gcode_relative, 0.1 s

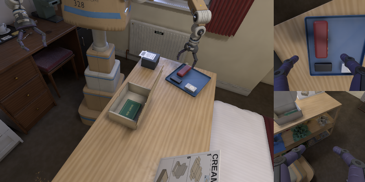R 406 -188 271, 49 50 -71, 68 -73 -4, 67, tips 0 -42 146, 0 41 146. L 91 652 109, 0 -1 -100, 52 85 -1, 102, tips 0 60 146, 0 -59 147. Base. Camera 1022 420 736, -68 -6 -73, -17 98 7

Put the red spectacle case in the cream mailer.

T1 G91 G1 X0.0 Y0.0 Z0.0 A0.0 B0.0 C0.0 S67.3
T2 G91 G1 X-2.1 Y3.0 Z-0.8 A0.0 B0.0 C0.0 S102.7
